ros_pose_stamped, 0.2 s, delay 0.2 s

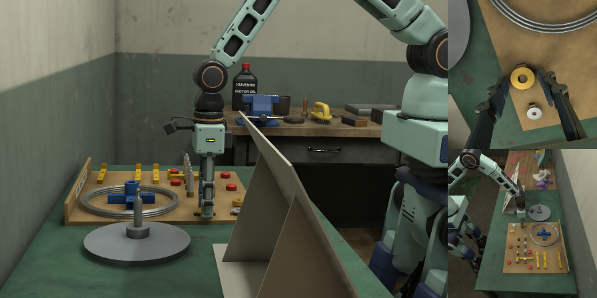R 544 35 887, 0 0 -100, 2 -100 0, 53. Base. Camera 640 1147 1249, -12 -97 -21, -99 11 4
pose: {position: {x: 0.5435, y: 0.0348, z: 0.8865}, orientation: {x: -1.000, y: -0.011, z: -0.001, w: 0.001}}
gripper: {position: 0.0526}
base: {forward: 0.0000, left: 0.0000, turn_left: 0.000}

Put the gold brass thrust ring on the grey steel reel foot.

pose: {position: {x: 0.5439, y: 0.0342, z: 0.8859}, orientation: {x: -1.000, y: -0.011, z: -0.001, w: 0.001}}
gripper: {position: 0.0436}
base: {forward: -0.0001, left: -0.0001, turn_left: 0.000}
